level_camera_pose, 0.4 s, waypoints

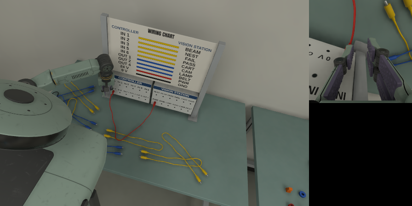R -164 945 890, -2 98 18, -99 0 -14, 25. Base. Camera 1041, 9 75 66, 99 -12 0
R459736472498598518401500486025 B500500500

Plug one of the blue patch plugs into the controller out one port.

R450738468486598510439500421025
